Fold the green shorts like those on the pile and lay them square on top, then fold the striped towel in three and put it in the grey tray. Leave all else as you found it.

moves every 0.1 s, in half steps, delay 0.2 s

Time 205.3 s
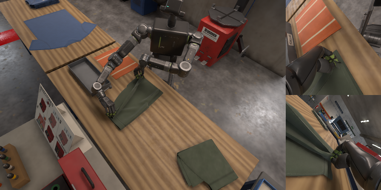C554 R458764398519582446567449447000t516546621i517562626m503559626r488554622l472555609e457730506 L512764493527593474565463434000t513452621i525445625m503441626r487449622l472448610e588711466

hold
R508484494501500502500 L517470484501500502500
R516470486504502505500 L533440466504500505500
R524462481504504505500 L542426457507500506500e552460475
R524464481504504505500 L544428456507500506500e551460477
R523468483504502505500 L541432458505500507500e549468483
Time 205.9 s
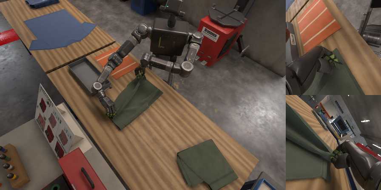C554 R460761396518583448568451445000t516546621i517562626m503558626r488554622l472555609e457728505 L515756488525594476566466433000t513452621i525445625m503441626r487449622l472448610e595707462

R523466483504502505500 L541434458505500507500
R525468482504504505500 L543438459507500506500
R527470482504504505500 L548442459506500504500
R528474479504502505500 L549444457506500504500
R527478477503502503500 L548446455504500505500
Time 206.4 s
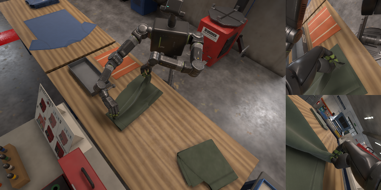C554 R465754391513586451568456441000t516546621i517562626m503558626r488554622l472555609e458724501 L526740477519596482567474431000t513452621i525445625m503441626r487449622l472448610e608701458

R525480478503502503500 L547452453504500505500
R527482477503504503500 L547456453504500505500
R526482475 L548460450504500505500
R526484475502502504500 L548464450504500505500
R528484474502502504500 L549466448504500505500e538486501
